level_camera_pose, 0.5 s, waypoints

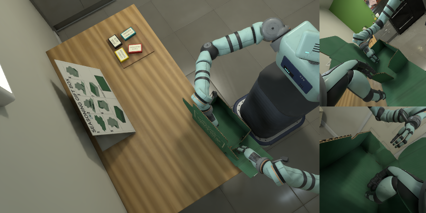R 146 1295 348, 0 100 0, 48 0 -88, 8, tips 10 27 104, 17 46 104, 4 48 104. L 273 1203 184, -11 99 9, 70 14 -70, 46, tips 13 -8 105, 20 -68 105, 3 -66 105. Base. Camera 2190, -8 94 33, 100 9 0
R536824337500600500548500412008t500500500i500500500m500500500 L568801296489599509570514430046t500500500i500500500m500500500 B500500500

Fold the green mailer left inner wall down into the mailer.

R536827337500600500548500412000t506532485i499480491m501488496 L561814292485598514572520434076t500513500i498485501m500482500
